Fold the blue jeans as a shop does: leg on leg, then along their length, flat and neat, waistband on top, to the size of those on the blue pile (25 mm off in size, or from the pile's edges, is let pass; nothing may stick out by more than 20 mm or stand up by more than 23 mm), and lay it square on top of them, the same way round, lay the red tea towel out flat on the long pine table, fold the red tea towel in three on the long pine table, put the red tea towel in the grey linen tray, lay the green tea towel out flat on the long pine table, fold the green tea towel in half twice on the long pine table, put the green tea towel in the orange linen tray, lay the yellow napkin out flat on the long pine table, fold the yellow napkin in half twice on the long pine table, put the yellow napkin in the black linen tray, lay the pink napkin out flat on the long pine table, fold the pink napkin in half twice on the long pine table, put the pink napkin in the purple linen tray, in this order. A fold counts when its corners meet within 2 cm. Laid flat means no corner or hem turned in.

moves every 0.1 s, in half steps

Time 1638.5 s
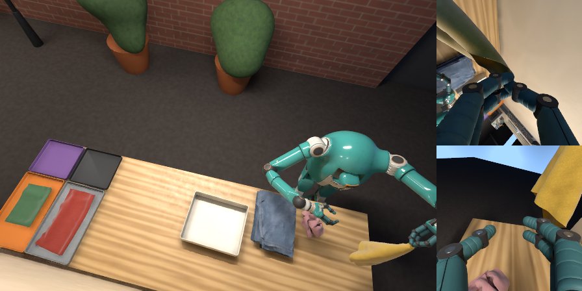C561 R691845327592525471478474406039t500471646i512528647m488528647e608860406 L730765282438562452483429431000t500501644i512499646m488499645e811787329

hold
hold
hold
hold
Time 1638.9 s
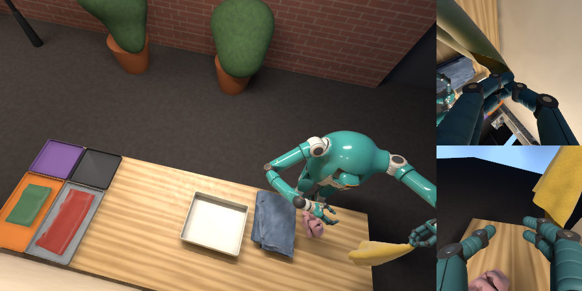C561 R691845327592525471478474406039t500471646i512528647m488528647e608860406 L730765282438562452483429431000t500501644i512499646m488499645e811787329

hold
hold
hold
hold
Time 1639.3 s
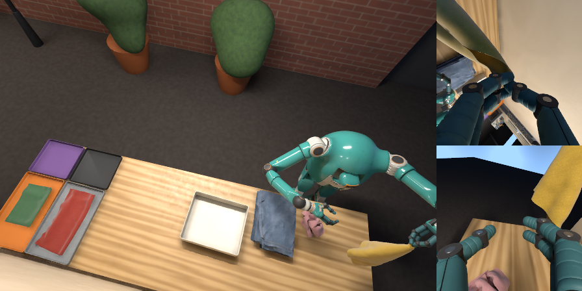C561 R691845327592525471478474406039t500471646i512528647m488528647e608860406 L730765282438562452483429431000t500501644i512499646m488499645e811787329

hold
hold
hold
hold
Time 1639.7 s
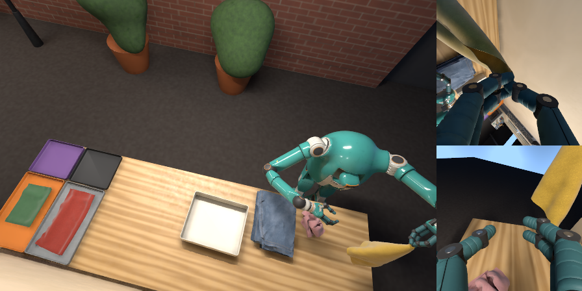C561 R691845327592525471478474406039t500471646i512528647m488528647e608860406 L730765282438562452483429431000t500501644i512499646m488499645e811787329

hold
hold
hold
hold
